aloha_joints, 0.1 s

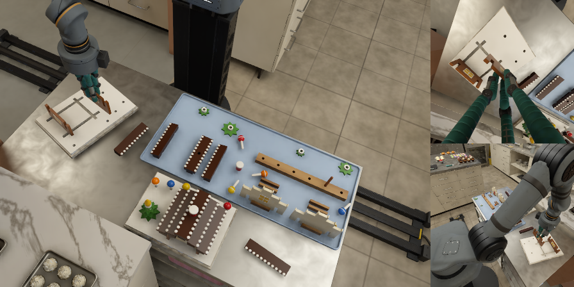R joints 26 -24 40 110 -9 35 -85, 558 -78 130, 0 0 -100, -97 25 0, 14. Torso joints 855. Base. Camera 1070 473 1008, -50 -15 -85, -40 91 8
[0.445, -0.420, 0.695, 1.926, -0.164, 0.608, -1.488, 0.11, 0.855, 0.000, 0.000, 0.000]

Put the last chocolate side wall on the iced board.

[0.497, -0.377, 0.732, 1.872, -0.170, 0.629, -1.553, 0.07, 0.855, 0.000, 0.000, 0.000]
